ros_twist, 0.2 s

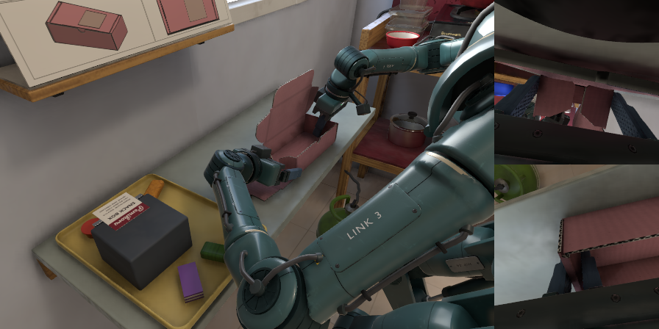R 449 -114 22, 29 1 -96, -5 100 0, 14. L 442 89 19, 4 -89 -44, 100 4 0, 99. Base. Camera 68 621 475, 54 -61 -58, -76 -65 -2

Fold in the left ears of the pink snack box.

right_twist: {linear: {x: 0.030, y: -0.002, z: 0.003}, angular: {x: 0.05, y: -0.36, z: 0.00}}
right_gripper: {position: 0.014}
left_twist: {linear: {x: 0.000, y: 0.000, z: 0.000}, angular: {x: 0.00, y: 0.00, z: 0.00}}
left_gripper: {position: 0.090}
cmd_vel: {linear: {x: 0.000, y: 0.000}, angular: {z: 0.00}}
